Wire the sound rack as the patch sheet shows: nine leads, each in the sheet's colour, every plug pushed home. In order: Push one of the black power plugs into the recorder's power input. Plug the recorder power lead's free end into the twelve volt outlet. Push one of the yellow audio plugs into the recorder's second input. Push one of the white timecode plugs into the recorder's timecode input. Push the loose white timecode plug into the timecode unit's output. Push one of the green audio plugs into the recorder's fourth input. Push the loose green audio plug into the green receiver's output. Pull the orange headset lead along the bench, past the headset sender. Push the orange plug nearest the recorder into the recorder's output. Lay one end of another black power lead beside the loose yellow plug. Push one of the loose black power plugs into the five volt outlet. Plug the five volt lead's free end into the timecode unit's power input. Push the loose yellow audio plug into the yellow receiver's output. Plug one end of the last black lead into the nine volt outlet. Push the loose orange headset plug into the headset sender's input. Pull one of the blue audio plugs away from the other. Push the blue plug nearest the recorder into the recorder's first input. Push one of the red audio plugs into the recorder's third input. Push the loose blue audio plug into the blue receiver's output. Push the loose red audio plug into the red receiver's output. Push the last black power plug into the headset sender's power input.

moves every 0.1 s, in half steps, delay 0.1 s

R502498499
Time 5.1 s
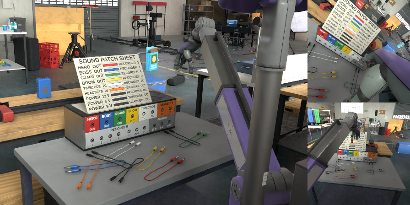C516 R534568629500600500447500585093t515490622i521603619m504605623r487605619l472601598e557532587

Rm500499500
Ri498500500m500485501r500493502l500498501
Ri496500500m500461494r500464501l501481507
Ri495500500m501442477r501442485l504457503
Rm502449466r503439464l509440482
Rm502471471r504462462l509452467
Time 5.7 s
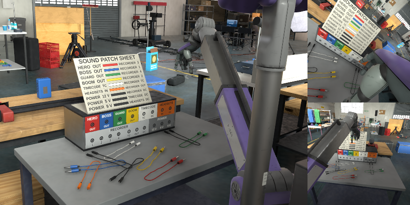C516 R534568629500600500447500585070t515490622i517603619m505547604r489547607l475558602e557532587

Rm501490484r503484472
Rm501497494r501497491l502495487
Rr500499497l502499498
Rr500499498l501499498 B503497500
Rm500500499r500499496 B509490500
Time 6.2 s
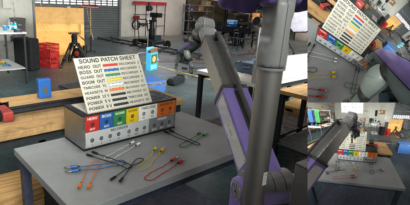C516 R534568629500600500447500585065t515490622i516603619m507536588r491532581l481533574e557532587

B518480500
Rr500500499l501500498 B527470499
Rr500500499l501500499 B534462499
B539457499
B541454499
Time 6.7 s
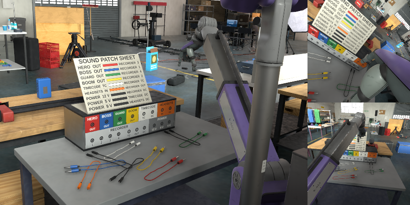C516 R541568651500600500448500585065t515490622i516603619m506536587r491531578l481532571e563532609

B542454499
B539457500
B535462500
B528469499
B520478499
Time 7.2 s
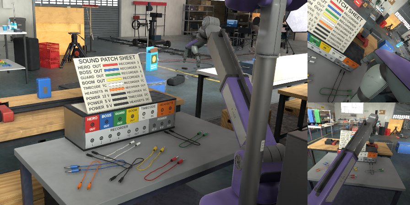C516 R550568679500600500448500585065t515490622i516603619m506536587r491531578l481532571e572532637

B510488500
hold
hold
hold
hold
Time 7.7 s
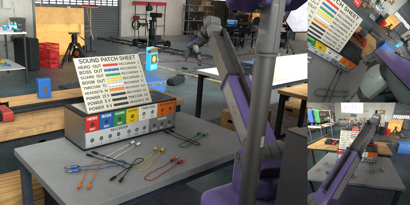C516 R551568682500600500448500585065t515490622i516603619m506536587r491531578l481532571e573532641

hold
R501498497
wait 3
R502494499
R502482499e501484502
R502466499e500466500
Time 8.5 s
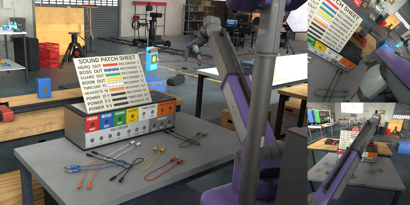C516 R551567682500600500448500585065t515490622i516603619m506536587r491531578l481532571e573531641

R501450497e500452500
R501442497e500444500
R501436497e500440500
R502446499e498448501
R502452499e499456503
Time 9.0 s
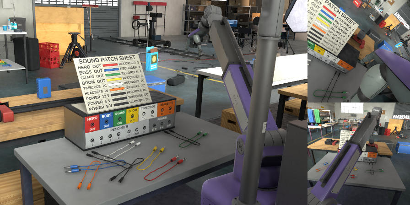C516 R551553682500600500448500585065t515490622i516603619m506536587r491531578l481532571e573517641

R502458499e500458500
R502456499e500456500
R502458499e500458500
R501470497e500472500
R501486497
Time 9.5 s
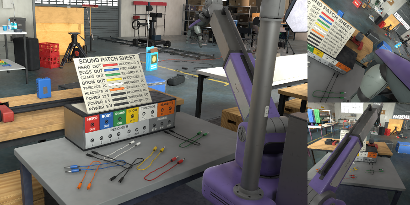C516 R551543682500600500448500585065t515490622i516603619m506536587r491531578l481532571e573507641

hold
hold
hold
hold
R501506502501504502500t500501500
R500518504502506504500t500504500i499496501
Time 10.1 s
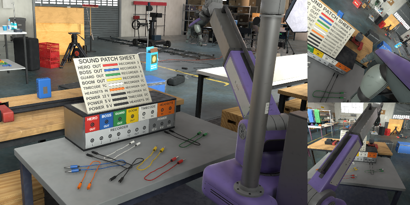C516 R551543682500600500448500585065t515490622i516603619m506536587r491531578l481532571e573508640

R497534508501512506500t500508500i499493502
R494546511501516508500t500510500i500491502
R492564517503522512500t500511500i500492502
R491578519504526514500t500511500i500493502
R489588520503530516500t500511500i500495501
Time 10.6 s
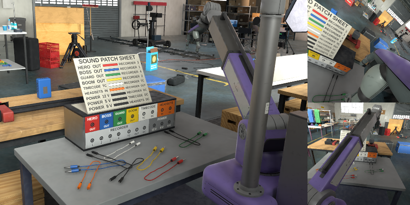C516 R549555686493600502460495592047t515502622i515593621m506536587r491531578l481532571e571522640

R490590522503530518500t500510500i500493501
R490592524505532517500t500507500i500492501
R493592525505532517500t500505500i500491501
R491592525503532518500t500504500i500490500
R491592525503532518500t500504500i500489500
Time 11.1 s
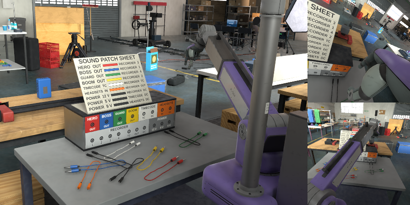C516 R546578692479597508487489599029t515515622i515581623m506536587r491531578l481532571e569545639

R491592525504532516500t500505500i500490500
R489592526504532516500t500506500i500496500
R489594526503532516500t500506500i500496500
R487596525503532518500t500507500i500496500
R486600523505532517500t500504500
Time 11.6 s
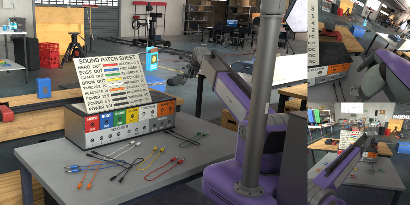C516 R542602700469593517517487598015t515523622i515570623m506536587r491531578l481532571e563568640

R485602522504532516500t500501500i500497500
R485602522504532516500t500506498i500493499m500499498r500500498l501500499
R481598521503532516500t500502500i499500500m499500500r500500499l501500500
R480596524503532518500m500500501
R483592527503532518500
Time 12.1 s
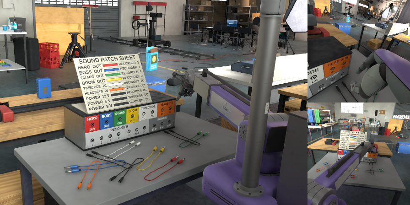C516 R537628706462587530544489589007t515528622i515565623m506536586r491531578l482532570e555592642

R485590526503532516500
R489586524503532516500i500501500
R491584525504532516500
R493584525504530516500
R493574520503526512500
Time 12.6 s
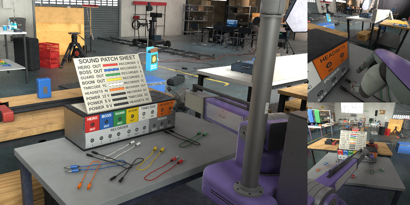C516 R534650714459580543568495573009t515528622i515568623m506536587r491531578l482532570e546613647

R496560515502520510500
R498542510501514508500
R498528505501510506500
R499514503
R500504500
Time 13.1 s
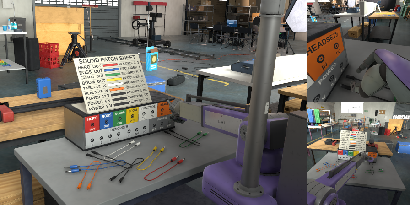C516 R533663717460577550578500563009t515528622i515568623m506536587r491531578l482532570e543623649

hold
hold
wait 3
R504494498
hold
hold
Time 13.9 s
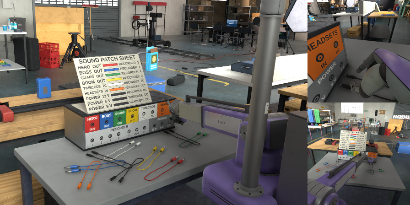C516 R533663717460577550578500563009t515528622i515568623m506536587r491531578l482532570e543623649

hold
R496506502
R492514506
R487522514
R483526520
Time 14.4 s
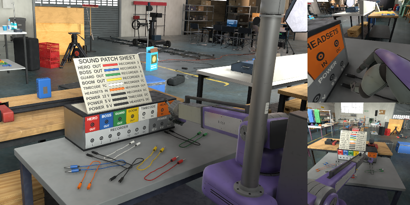C516 R531666719460577550578500563009t515528622i515568623m506536587r491531578l482532570e541625651

R480534524
R477538523
R480536519
R487532514
R495532509
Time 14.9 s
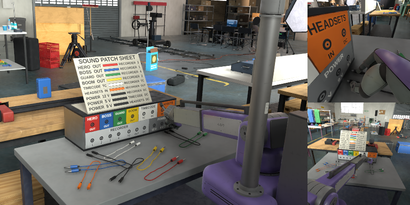C516 R526675724460577550578500563009t515528622i515568623m506536587r491531578l482532570e536633657

R500532504
R501526502
R503520501
R502510499
R502502499
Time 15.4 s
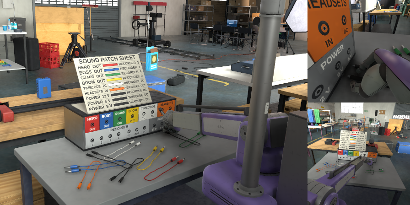C516 R526682725460577550578500563009t515528622i515568623m506536587r491531578l482532570e536639658

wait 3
R502498499
hold
R500500500
R500500500
R502502499
R502502499
hold
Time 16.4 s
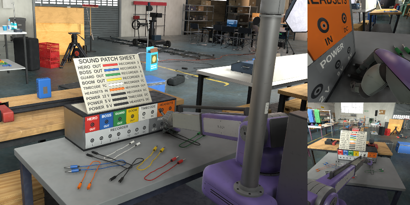C516 R525682725460577550578500563009t515528622i515568623m506536587r491531578l482532570e536640658

hold
R499500498
hold
R502498499
Rt499499500
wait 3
Rt499499500
Rt499500500i500499500
Rt499504500i500495500
Rt500505500i501494499
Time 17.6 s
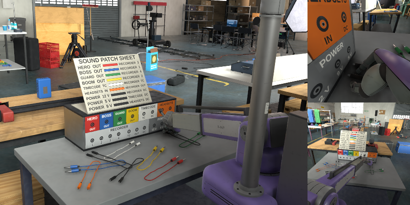C516 R525682725460577550578500563008t515528622i515566623m506536587r491531578l482532570e536640658

Rt500505500i501495499
Rt499505500
Rt499505500i499502501
Ri499504501
Rt499505500i499502501
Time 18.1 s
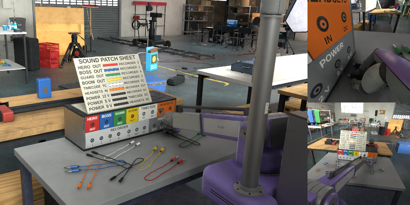C516 R525682725460577550578500563000t515536622i515564622m506536587r491531578l482532570e536640658

Rt499505500i500498500
Rt500505500i501496500
Rt500505499i501495499
Rt499501499i500499500
Rt500510496i501492498m500499498r500500499l501500499
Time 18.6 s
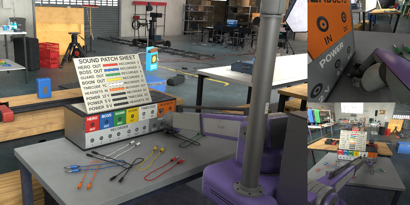C516 R525682725460577550578500563000t516538623i516562622m506536588r491531578l482532570e536640658

Rt501518492i502484496m500498496r500499496l501499497
Rt501517493m500498496l502499496
Rt500510496i501491498m500498496r500499496l502499496
Ri501493498m500498496r500499496l502500496
Rt501511495m500498496r500499496l501499496
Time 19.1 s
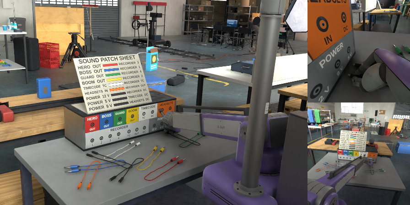C516 R525682725460577550578500563000t516539622i516560622m506535584r492530574l483531565e536640658

Rt501511496m500498496r500499496l501499496
Rm500498496r500499496l501499496
R501496497t500509497i501491498m501498496r500499496
R503488497m501499496r500499496l500500498
R502476495m501499496r500499496
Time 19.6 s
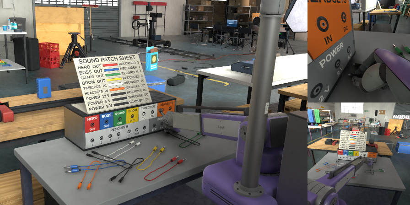C516 R525682725460577550578500563000t516541622i516559622m507534581r492528568l484530559e536639658

R504464494t500510497i501493498m500499496r500500496l500501499
R502458490t499509498i501495499m500499496r500501498
R496460486t499510497i501494498m500499496l501501501
R502500499t499511496i501492498m500499496r500501499
Rt500512495i502490497m500499496
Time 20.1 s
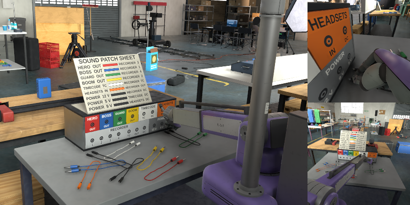C516 R525675724460577550578500563000t517544621i517555621m506535579r492529566l483531558e536633656

Rt500513495i502489497m501499496r499501498
Rt500514494i502488496m501499496r499500497
Ri502487496m501499496l500500499
Rt501515493m500499497r500500497
Rt500510496i500494498
Rt498493502i498512502m500499500r500501500l500500501
Rt498468504i497533502m500500505r500500503l501500503
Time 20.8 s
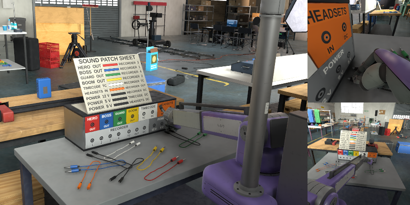C516 R526677724460577550578500563000t516544622i517556621m506535577r492529565l483531557e536635657

Rt498456503i498544499m500501504r500501506l500500508
Rt500458499i500533497m500502509r499502511l500501508
Rt500473497m500501506l499502510
Rt500486497i500508498m500501505r499501506
Rt500493498l500500504
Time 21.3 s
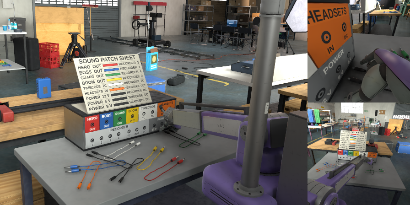C516 R526677724460577550578500563060t515493623i516600620m506536586r491531577l482532568e536635657

Rt500498498i499499500r500500501l500500503
R500500500497500499500t500503499i500494502
R499502503497500497500t500507500i500491503
R498504505493500494500t500510500i500492502
R498506505490500491500t500510500i500492498
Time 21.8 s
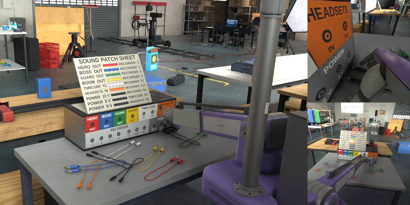C516 R525678725462579548578500563052t515497622i515594621m506536587r491531578l482532570e535635659

R498506505487498490500t500510495i500491491
R497506503487498490500t500511488i500490486
R497508503487500490500t500509487i501490486
R497508503487500490500t501509489i502490491
R498506505490500491500t501509493i502490496
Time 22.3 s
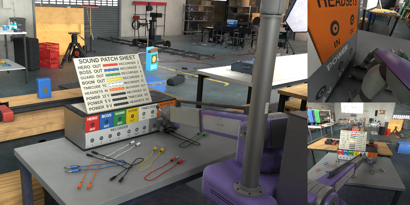C516 R525681726468587539578500563028t516514609i516578606m506536587r491531578l482532570e532633664

R498502505492500492500t501510495i501490499
R499500503t501510497i500495500
R500498500497500499500t501506499i501495500
R502498499t501504500
hold
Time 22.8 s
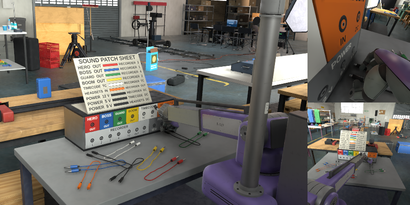C516 R524681727471589535578500563011t517526604i518567605m506536587r491531578l482532570e530633666

Rt500502500i500499500
Rt500499499i500499499l500501500
Rt500502498i500495498m500499498r500499497l501500499
Rt500501500i499500500m499500500r500500499l500501500
Rt500501500i500499500m499500500
Rt500501501i500502501m500501501
hold
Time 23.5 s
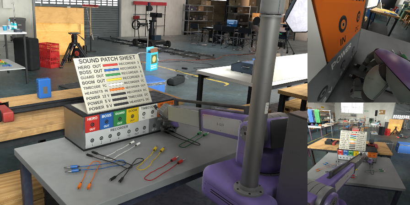C516 R524681727471589535578500563007t517529604i518566605m506536587r491532578l481533570e530633666

R502500499l501500501
R504504498
R504508498
R503508501
R501508502
R501508502
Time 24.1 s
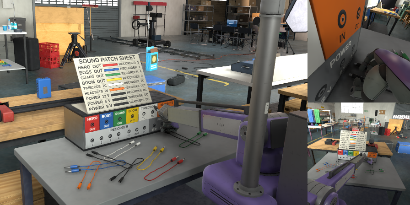C516 R525683727471589535578500563007t517530604i518566605m506537587r491532578l482532570e530635667

R502508499
R501506497
R501504497
R500502500
R500502500
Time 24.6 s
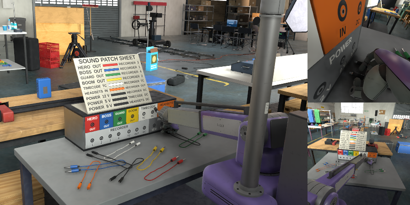C516 R525685727471589535578500563007t517530604i518566605m506537587r491532578l482532570e530636667

R502502499
hold
R502500499
R500502500
R499504498
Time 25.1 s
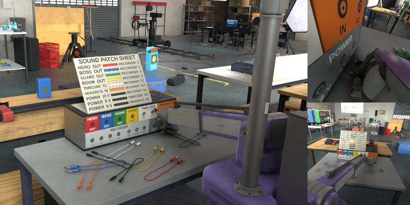C516 R525686727471589535578500563007t517530604i518566605m506537587r491532578l482532570e530637667

R501502497
hold
R504500498
Ri499501500
hold
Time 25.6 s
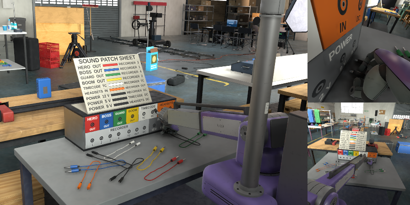C516 R525687727471589535578500563006t518530604i518566604m506537587r491532578l482532570e530638667

Rt500499500
hold
Rt500501500i500500501
Rt500505500i501497500
Ri501496500
R499500498i500496500
Ri500496500
Rt499502500i500496499
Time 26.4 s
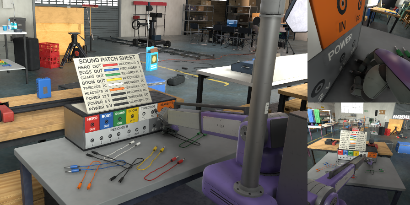C516 R525687727471589535578500563000t518534604i519562604m506537587r491532578l482532570e530638667

Ri501495499
Rt500503500i501495499
Rt500500499i500499499
Rt500502498i500497498m500498496r500499496l501499497
R502496499i500498498
